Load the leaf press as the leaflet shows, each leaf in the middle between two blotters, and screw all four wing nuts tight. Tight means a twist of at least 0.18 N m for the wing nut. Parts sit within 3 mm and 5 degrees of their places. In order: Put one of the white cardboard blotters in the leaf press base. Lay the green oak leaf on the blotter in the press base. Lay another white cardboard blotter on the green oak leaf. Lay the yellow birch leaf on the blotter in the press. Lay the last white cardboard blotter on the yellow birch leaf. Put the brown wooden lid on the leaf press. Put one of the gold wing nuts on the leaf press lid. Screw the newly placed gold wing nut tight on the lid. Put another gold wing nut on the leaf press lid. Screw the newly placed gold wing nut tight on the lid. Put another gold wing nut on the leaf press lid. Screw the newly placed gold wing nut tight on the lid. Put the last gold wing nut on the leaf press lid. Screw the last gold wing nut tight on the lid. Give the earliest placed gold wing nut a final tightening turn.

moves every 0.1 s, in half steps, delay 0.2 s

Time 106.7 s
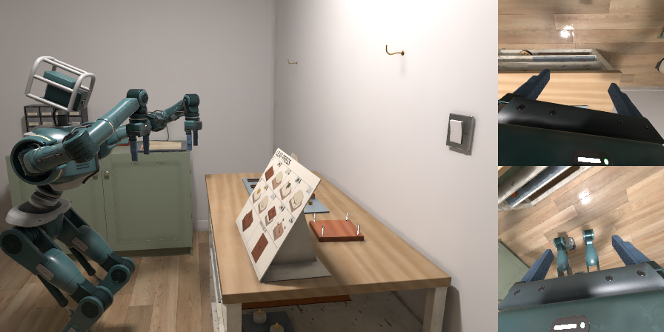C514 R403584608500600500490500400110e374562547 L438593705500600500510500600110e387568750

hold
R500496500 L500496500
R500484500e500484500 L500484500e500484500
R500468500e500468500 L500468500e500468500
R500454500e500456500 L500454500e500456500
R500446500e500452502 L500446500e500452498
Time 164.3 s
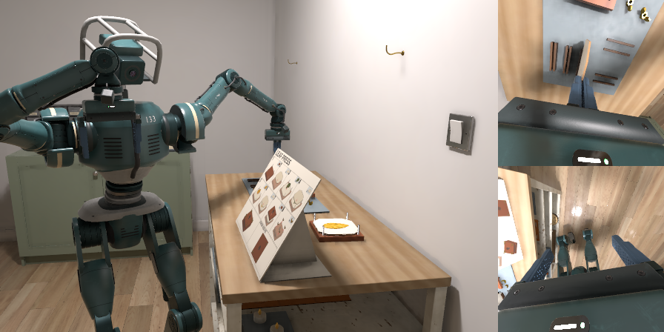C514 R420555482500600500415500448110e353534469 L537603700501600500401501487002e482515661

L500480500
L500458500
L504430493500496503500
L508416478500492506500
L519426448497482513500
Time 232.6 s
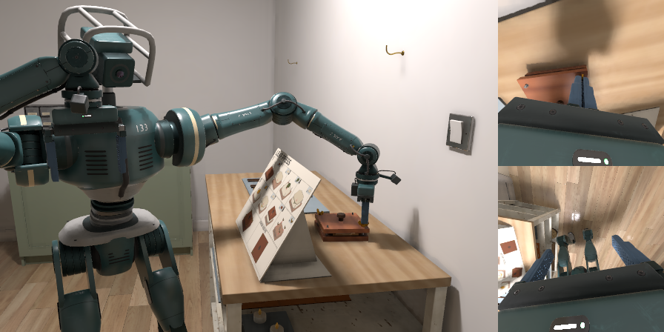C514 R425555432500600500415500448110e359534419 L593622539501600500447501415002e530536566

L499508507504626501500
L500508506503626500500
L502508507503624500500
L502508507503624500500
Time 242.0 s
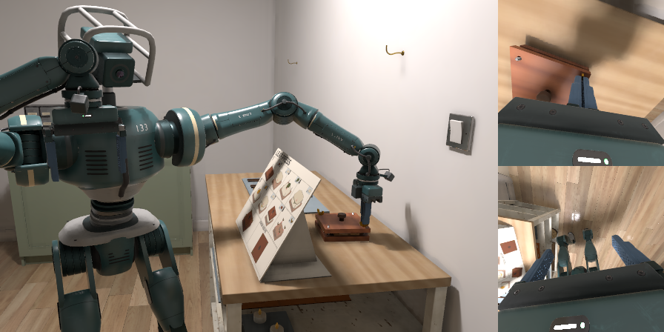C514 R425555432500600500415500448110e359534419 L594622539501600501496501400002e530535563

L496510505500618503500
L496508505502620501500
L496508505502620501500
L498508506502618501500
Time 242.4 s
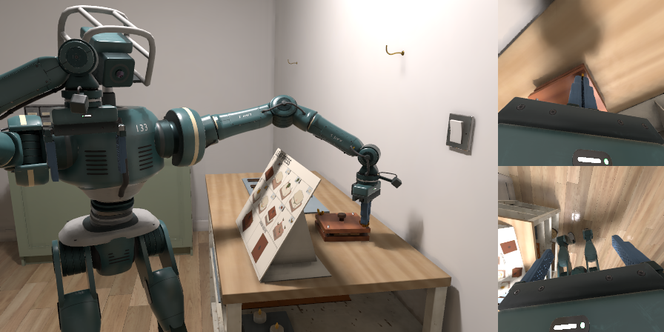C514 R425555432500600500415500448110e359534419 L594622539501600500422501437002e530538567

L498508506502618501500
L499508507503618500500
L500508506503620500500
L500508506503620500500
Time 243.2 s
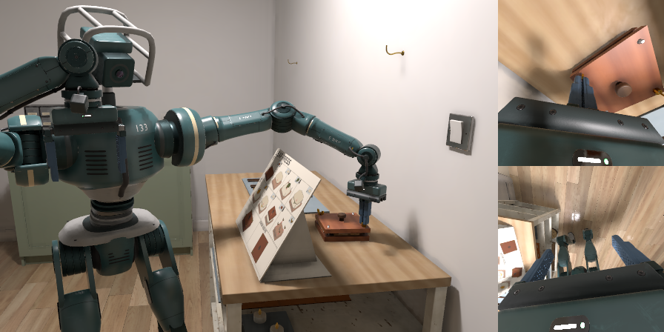C514 R425555432500600500415500448110e359534419 L593622540500600499447501585002e530542571

L502500501501434498500
L501496498500386500500
L503496500500376500500
L502498501500374500500
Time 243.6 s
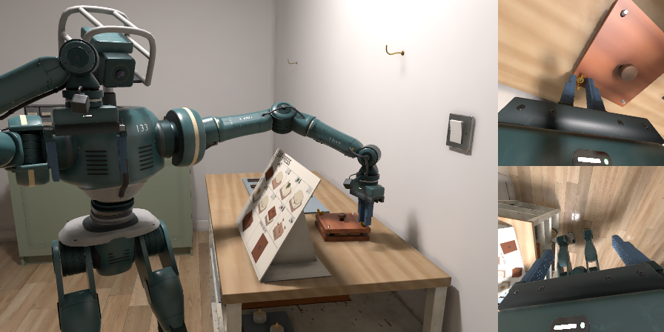C514 R425555432500600500415500448110e359534419 L594622540501600500446500584029e530541570

L502500501500374500500
L500500500500376500500
L500500500500376500500e500494494
L500500500500376500500
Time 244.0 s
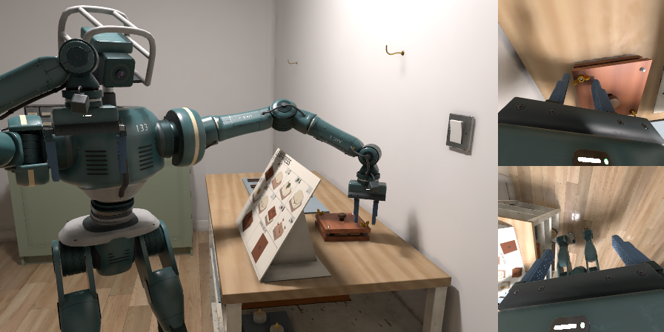C514 R425555432500600500415500448110e359534419 L594622540500600500401500511042e530539568

L500500500500374500500
L500500500501374498500
L498500499500376500500
L500500500498376499500
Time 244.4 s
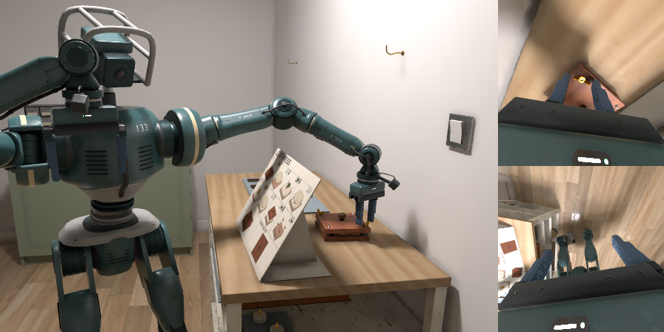C514 R425555432500600500415500448110e359534419 L594622540500600500429500429042e530537566

L500500500500376500500
L500500500500376500500
L500502500500376500500
L500502500500376500500
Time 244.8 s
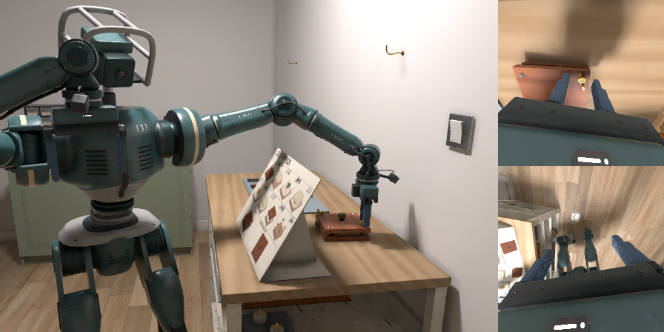C514 R425555432500600500415500448110e359534419 L594622540500600500510500401042e530534562

L498500499500376500500
L498500499500374500500
L498500499500374500500
L500500500500376500500
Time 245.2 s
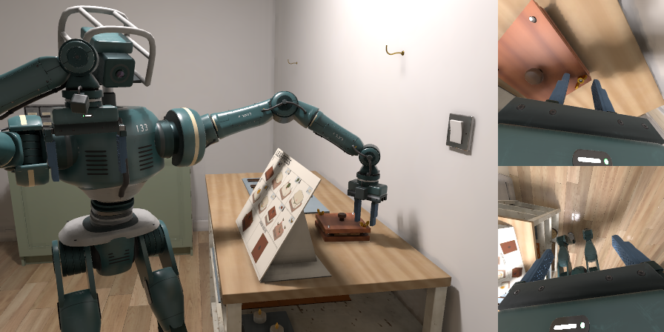C514 R425555432500600500415500448110e359534419 L594622540500600500584500446042e530532557

L500500500500376500500
L500500500500376500500
L500500500500376500500
L500500500500376500500
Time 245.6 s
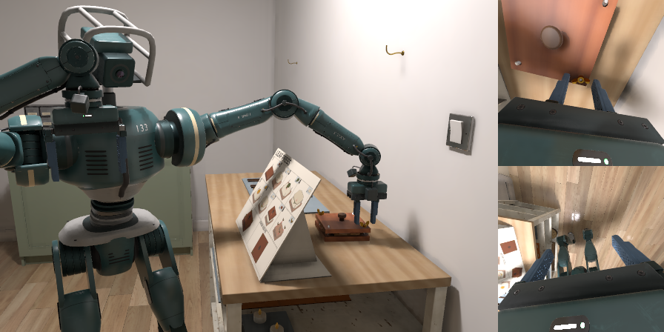C514 R425555432500600500415500448110e359534419 L594622540500600500595500531042e529530550

L500500500500384500460
L500500500500426500460
L500500500500470500460
hold
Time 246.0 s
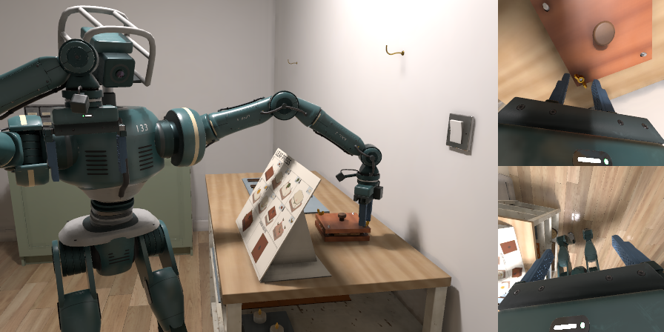C514 R425555432500600500415500448110e359534419 L594622540500600500540500592036e529530545

hold
hold
hold
hold
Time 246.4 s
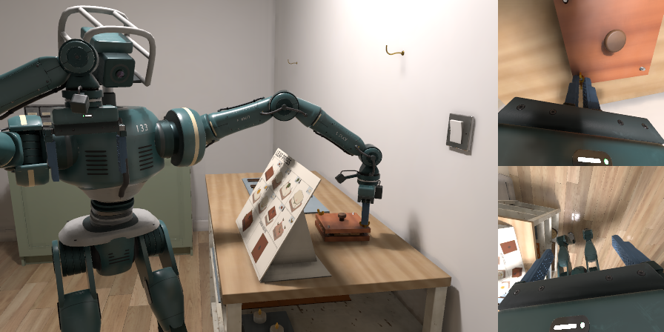C514 R425555432500600500415500448110e359534419 L594622540500600500535500594003e529530545

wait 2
L500518503500500500508
L499530504500506500500
L499534504500532500500
L499526504499562502500
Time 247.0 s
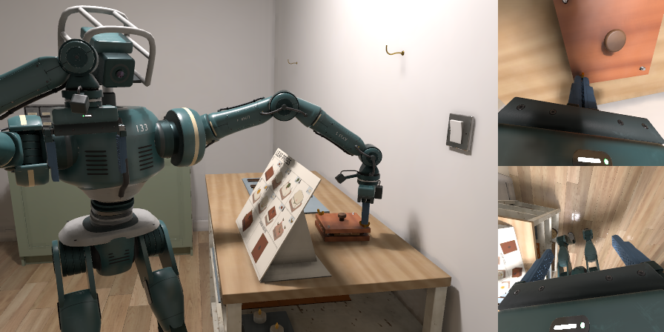C514 R425555432501600500415501448110e359534419 L594623540501600500536500593003e529531545

L499526504500580503500
L499526504502584501500
L499526504502584501500
L499526504502584501500
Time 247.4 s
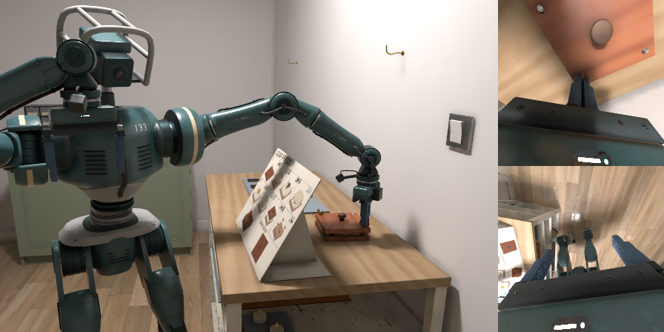C514 R425555432501600500415501448110e359534419 L594623540501600499572500569003e529531548

L499526504502584501500
L500526503502584501500
L500524503500584503500
L500524503500584503500
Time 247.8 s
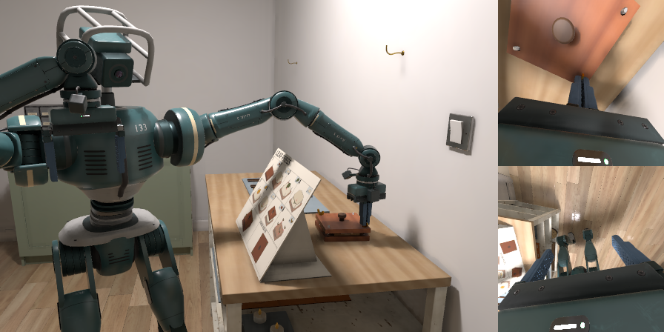C514 R425555432501600500415501448110e359534419 L594623540501600500598499517003e530532553

L499524504502584501500
L499524504500584500500
L500524503502584501500
L500524503502584501500
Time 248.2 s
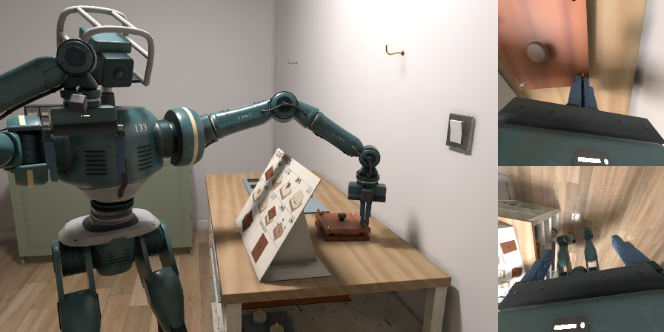C514 R425555432501600500415501448110e359534419 L594623540500600500591500459003e530533557

L500524503502584501500
L500524503500584500500
L500524503499584502500
L500524503500584503500
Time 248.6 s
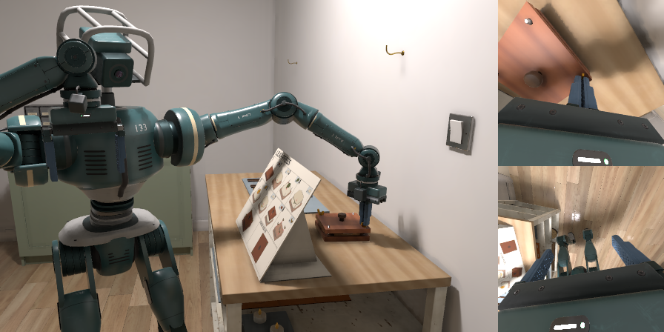C514 R425555432501600500415501448110e359534419 L594623539500600501553500415003e530535560

L500524503502584501500
L500524503500584500500
L500524503500584500500
L500524503502584501500
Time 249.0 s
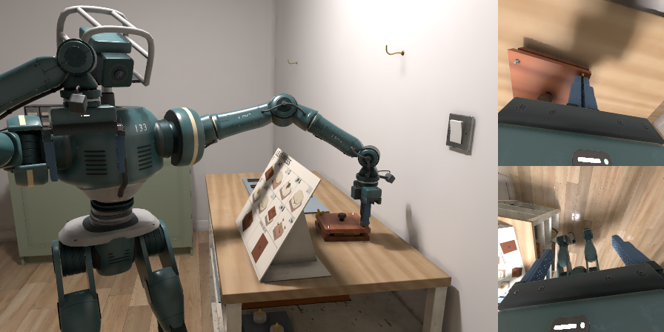C514 R425555432501600500415501448110e359534419 L594623539501600501497501400003e530536563

L500524503502584501500
L500524503500584503500
L500524503500584503500
L500524503502586501500
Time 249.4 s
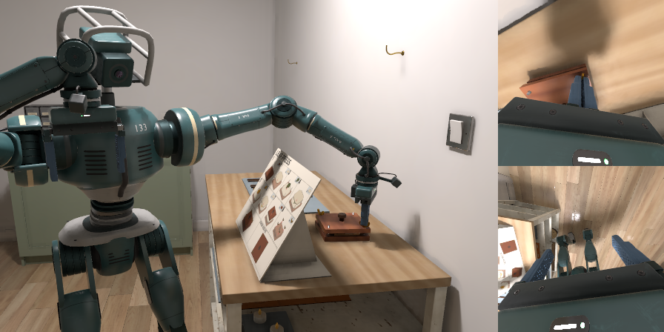C514 R425555432501600500415501448110e359534419 L594623539501600501442501419003e530538565

L500524503500586500500
L500524503500586500500
L500524503502586501500
L500524503502580501500
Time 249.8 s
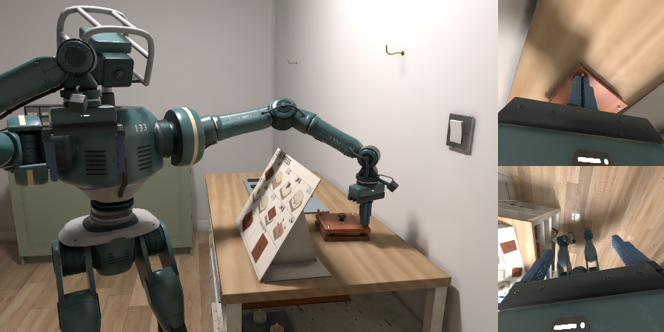C514 R425555432501600500415501448110e359534419 L594623540501600500406501465003e530540568

L500524503500552503500
L500524503500524503500
hold
L499524502500504500500
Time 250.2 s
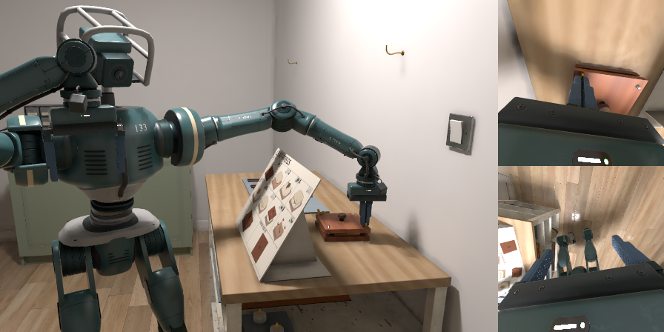C514 R425555432501600500415501448110e359534419 L594623540501600500400501508003e530541568

hold
hold
L500518503502498501500
L499510502502496501500
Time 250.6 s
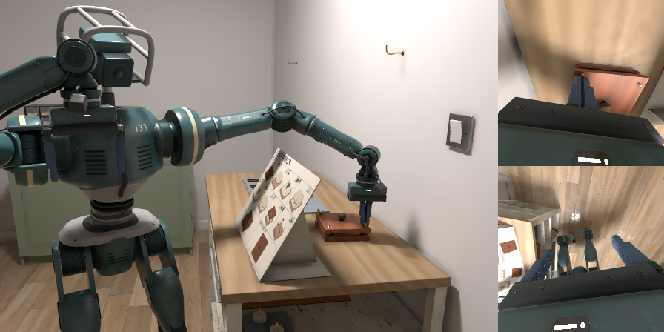C514 R425555432501600500415501448110e359534419 L594623540501600500400501509003e530541568

L497504503500496500500
L499498502500498500517
hold
L500498500
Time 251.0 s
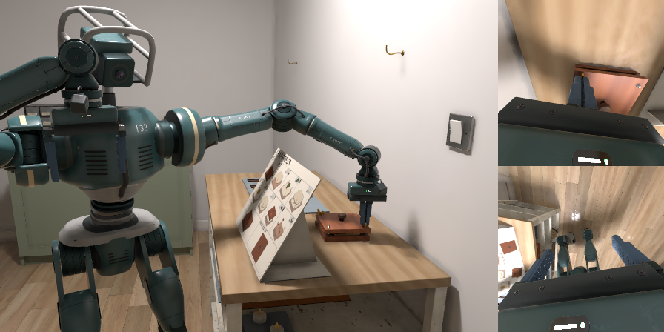C514 R425555432500600500415500448110e359534419 L594623540501600500400501506003e530540569

hold
L500498500
L497484503
L495470506500496500500
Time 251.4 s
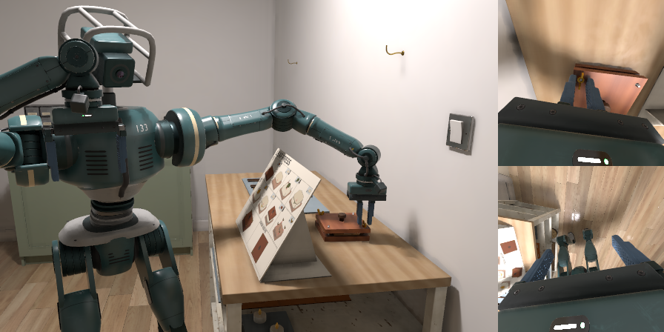C514 R425555432500600500415500448110e359534419 L593623540501600501400501506020e530540569

L487464521500482500500e487494542
L478466534499470502500e481496558
L472474544499460502500e476486558
L469486550500454500500e476468543
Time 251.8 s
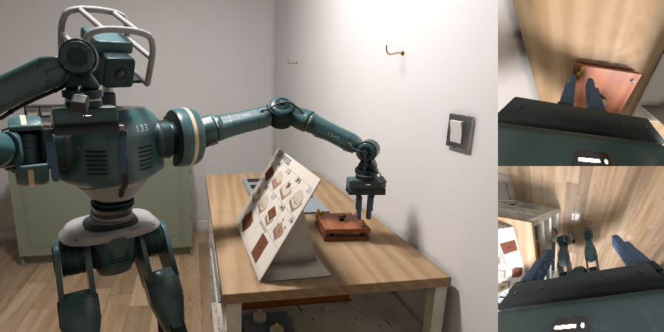C514 R425555432500600500415500448110e359534419 L592617543501600501400501498020e527539577

L467498556502448501500e471460536
L465502562502446501500
L454504577502434501500
L444502595500420500500
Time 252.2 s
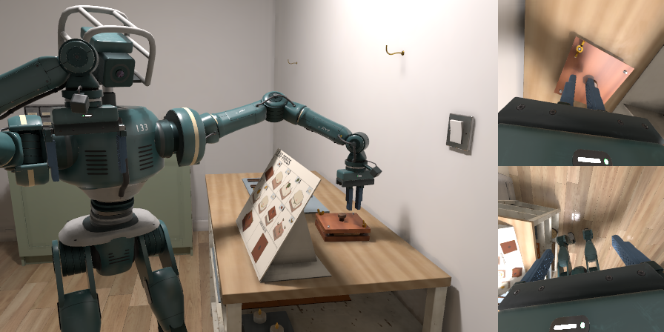C514 R425555432500600500415500448110e359534419 L585614553501600500406501465020e522531585

L437502607500410500500
L433502614500406500500
L433504614500404503500
L433506611500404503500
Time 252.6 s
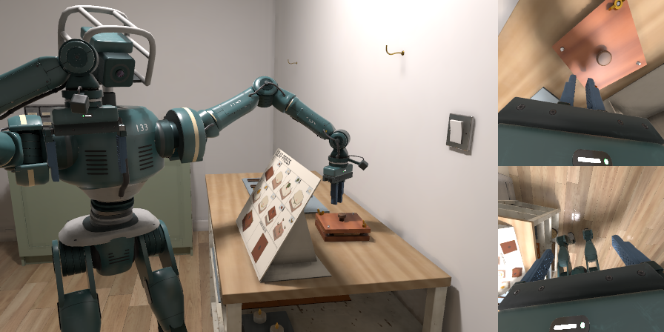C514 R425555432500600500415500448110e359534419 L574615572501600500441501419020e512518591

L434506607502406501500
L435506605502406501500
L437504607500406500500
L437506607500406500500
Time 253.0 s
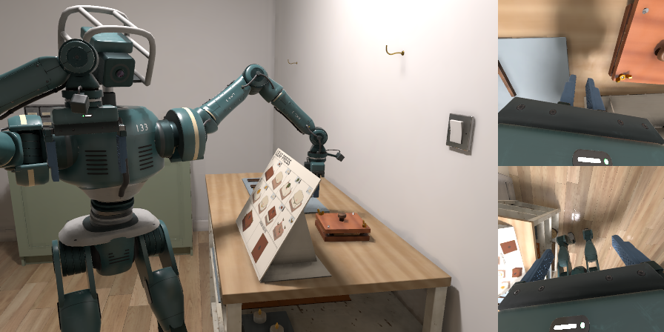C514 R425555432500600500415500448110e359534419 L561616595500600500506500400020e504510594

L438504608502406501500
L438504608500406503500
L437504609500406500500
L434506607500408500500
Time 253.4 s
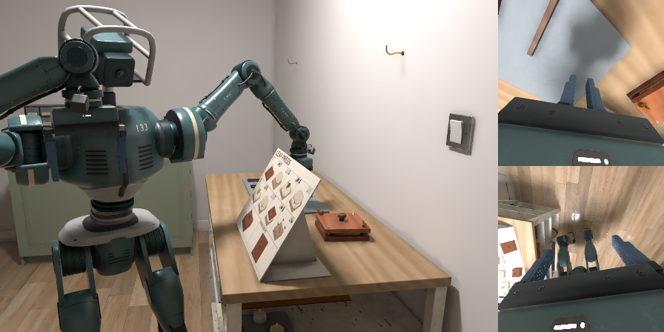C514 R425555432500600500415500448110e359534419 L548617618500600500568500427020e499508597

L434506607502408501500
L435508605500406503500
L439508601502412501500
L444510592502420501500e488530532
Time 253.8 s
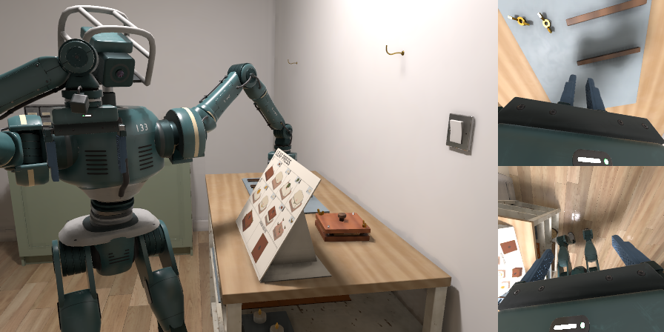C514 R425555432500600500415500448110e359534419 L534618640500600499599500486020e497511602

L459516568502440501500e492532530
L475524544500462500500e500530521
L489524522500482500500e505522510
L495518509
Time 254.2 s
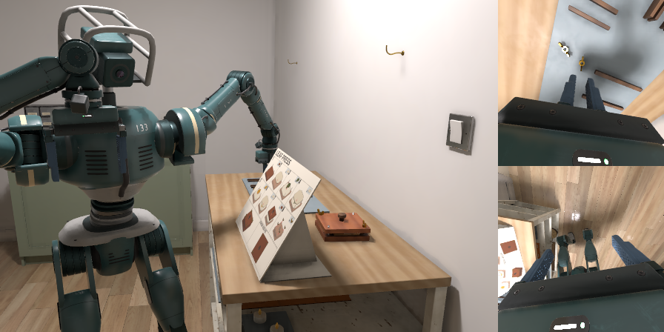C514 R425555432500600500415500448110e359534419 L524621657500600499593500536020e496518608

L499510502502500501500
hold
L501500498
hold
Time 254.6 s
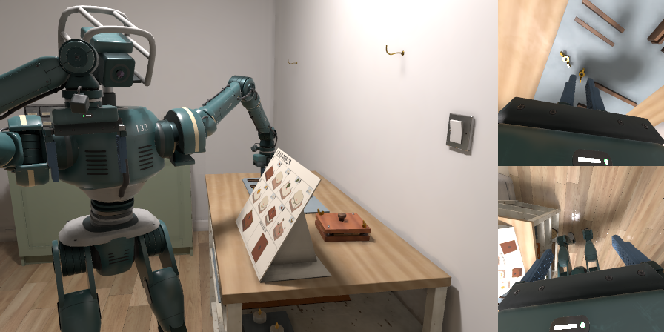C514 R425555432500600500415500448110e359534419 L523624659500600499591501541020e496520609

L500500500500500500492
L500506500
L503514500500502500500
L504526498
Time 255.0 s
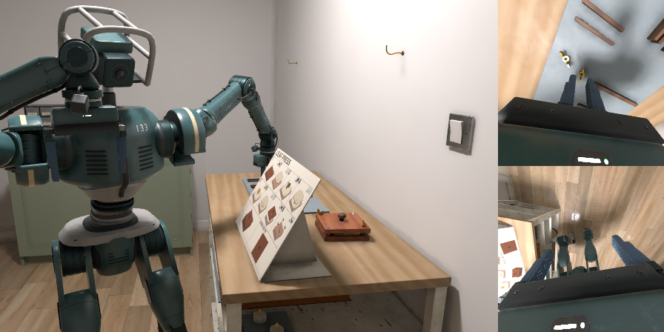C514 R425555432500600500415500448110e359534419 L523624659500600499591501541013e496520609

L503532500
L501530498
L500520500
L498510499
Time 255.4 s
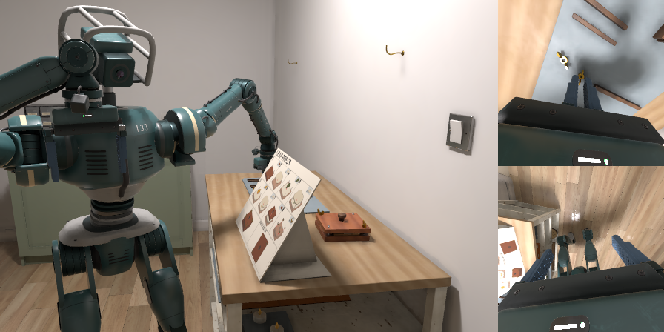C514 R425555432500600500415500448110e359534419 L524629659500600499592501540012e498524610

hold
hold
L500500500500500500488
hold
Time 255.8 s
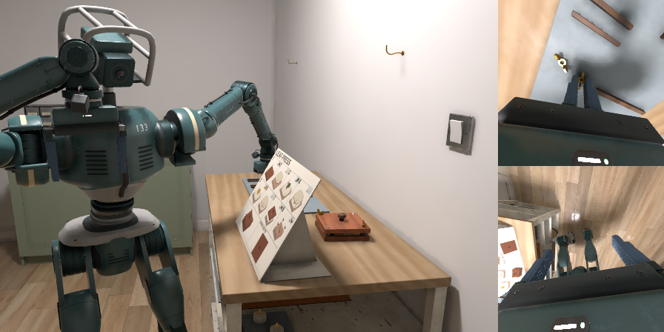C514 R425555432500600500415500448110e359534419 L524631659500600499592501540012e498525610

hold
hold
hold
hold
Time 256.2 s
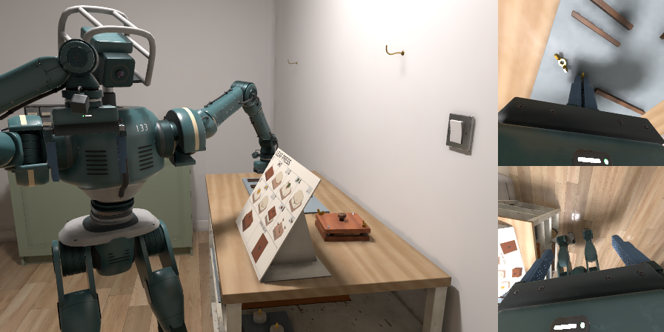C514 R425555432500600500415500448110e359534419 L524631659500600499592501540002e498525610

L501492498
L505484494
L523474480500496500500
L543470460500490500500
L567472439500486500500
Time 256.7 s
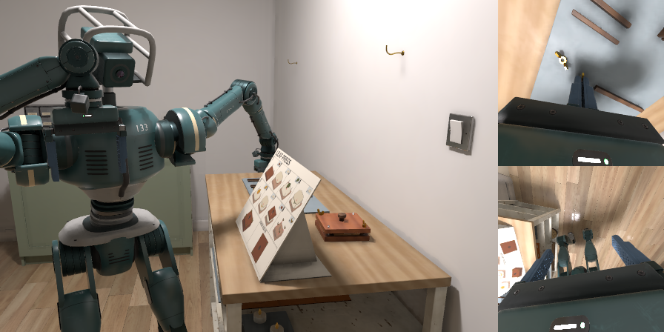C514 R425555432500600500415500448110e359534419 L525628657500600499591501541002e498522609

L583478423500482500500
L591480417500480500500
L588480414498480499500
L582482412498480499500
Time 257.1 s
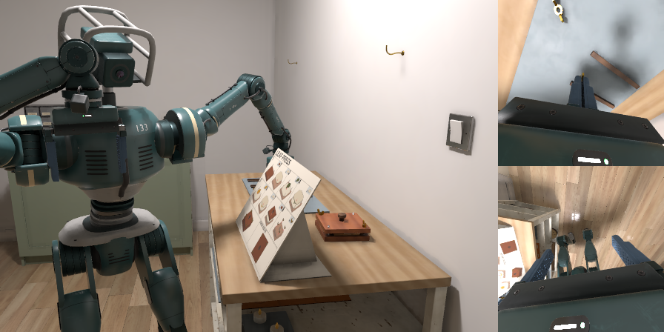C514 R425555432500600500415500448110e359534419 L541623643499600500585500552002e507518598

L576484410498480499500
L570484404500480500500
L563482401500480500500
L555482397498480499500
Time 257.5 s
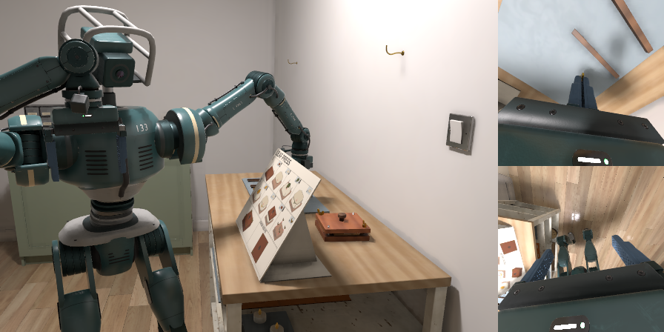C514 R425555432500600500415500448110e359534419 L557619624500600500577500564002e513516586

L548482396498480499500e512482450
L539482394498480499500
L531482392500480500500
L521484388500480500500
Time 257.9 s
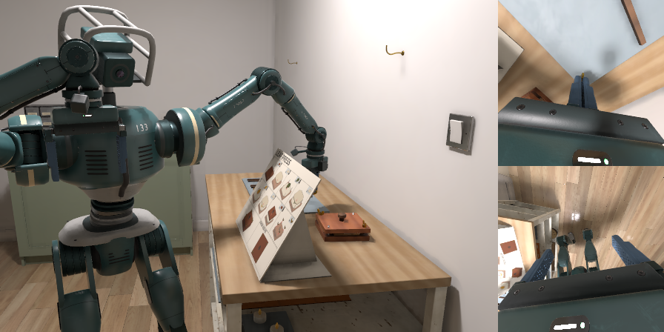C514 R425555432500600500415500448110e359534419 L567616602500600500567500574002e516512574

L515486386500480500500
L509486386497480500500
L503486384497480500500
L496486380497480500500e485480434
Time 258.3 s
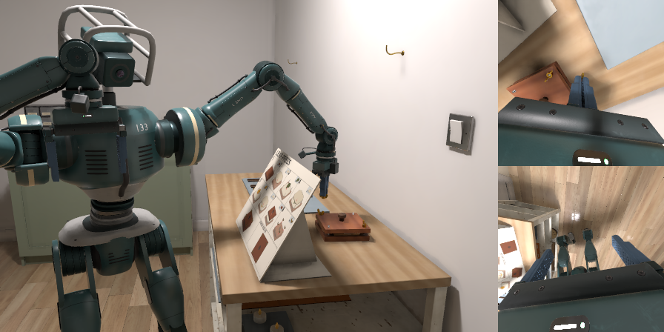C514 R425555432500600500415500448110e359534419 L570613579500600500556500583002e517508559

L490486380500480500500e481480436
L485490381500480500500e480482456
L482500386500482500500e486486483
L482524408499486502500e501502487
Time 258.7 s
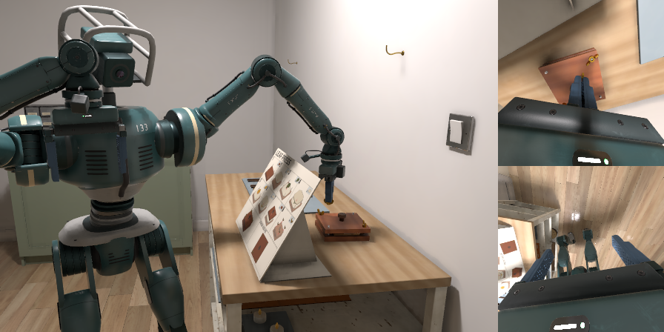C514 R425555432500600500415500448110e359534419 L568610554500600500543500590002e514504546

L490542435498490499500e514518478
L493546465
L499534486
L500516497499498502500
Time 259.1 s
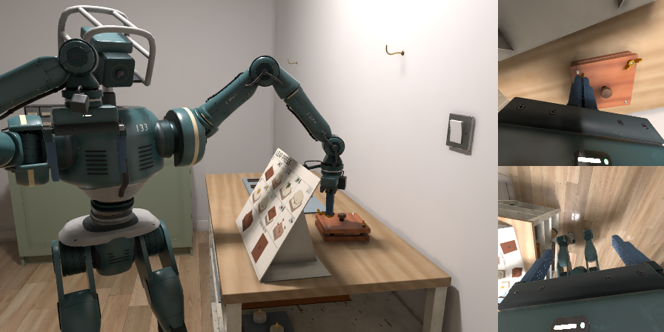C514 R425555432500600500415500448110e359534419 L566617539500600500536500593002e515506542

hold
L500500500500500500500
hold
hold
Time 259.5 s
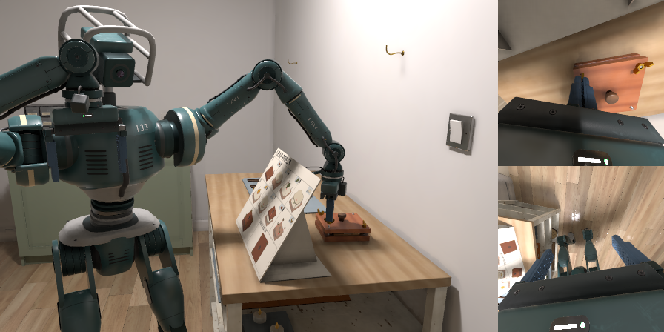C514 R425555432500600500415500448110e359534419 L566619539500600500535500594002e516508542

L502504501
L503508503
L502510501
L500508500
L497506500
